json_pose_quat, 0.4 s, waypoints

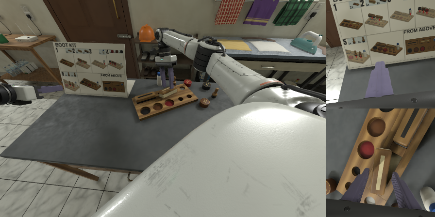R 527 -421 872, -33 13 -94, 94 5 -33, 56. L 769 65 953, 59 -60 -54, -71 -70 0, 0. Base. Head -40 49. Camera 130 -50 1278, 51 -42 -75, -64 -77 0
{"right": {"position": [0.527, -0.421, 0.872], "rotation": [0.165, -0.687, -0.705, 0.070], "gripper": 0.056}, "left": {"position": [0.769, 0.065, 0.953], "rotation": [0.188, 0.809, -0.338, 0.443], "gripper": 0.000}, "base": [0.000, 0.000, 0.000], "head": [-0.698, 0.849]}

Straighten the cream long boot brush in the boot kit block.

{"right": {"position": [0.520, -0.418, 0.853], "rotation": [0.144, -0.690, -0.705, 0.078]}, "head": [-0.697, 0.850]}
